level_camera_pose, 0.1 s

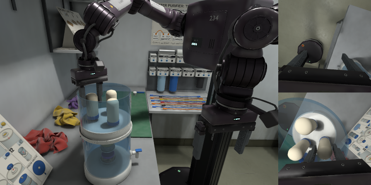R -162 243 521, 0 100 0, -75 0 -66, 49. L 210 276 320, 0 100 1, -98 0 -19, 110. Base. Camera 1322, 1 36 93, 100 -3 0
R460561380500600500425500434049 L553569330500600501402500481110 B500500500

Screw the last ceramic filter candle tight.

R460561380500600500439500421009
